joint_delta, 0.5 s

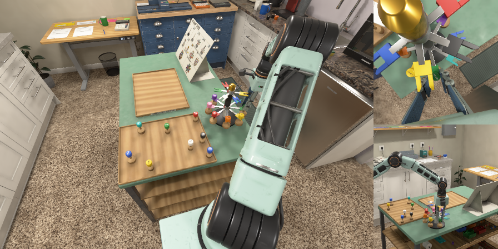R joints 40 50 5 73 2 59 -108, 524 -344 112, 4 10 -99, 94 -35 0, 25. Torso joints 431. Base. Head -15 50. Camera -5 115 703, 62 -17 -77, -26 -97 0

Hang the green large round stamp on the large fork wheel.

R500501500500500499500515 B500500500 E500500
